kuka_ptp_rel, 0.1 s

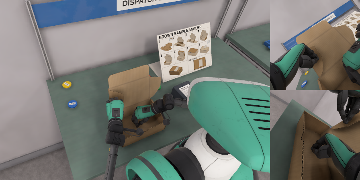R joints 24 42 -48 118 49 -51 -8, 387 -23 896, 8 14 -99, 49 86 16, 0, tips 14 47 122, 22 50 125, 5 49 124, -13 51 122, -28 53 109. L joints -1 33 -25 129 5 -25 23, 462 51 1036, 64 -38 -67, -58 34 -74, 0, tips 13 -48 122, 22 -50 125, 4 -50 125, -13 -51 122, -28 -53 110. Torso joints 340. Base. Camera -67 371 1834, 53 -41 -74, -55 -83 7

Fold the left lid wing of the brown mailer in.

R: PTP_REL {A1 -3.08, A2 -2.65, A3 3.70, A4 0.00, A5 -0.88, A6 -2.37, A7 -2.70}
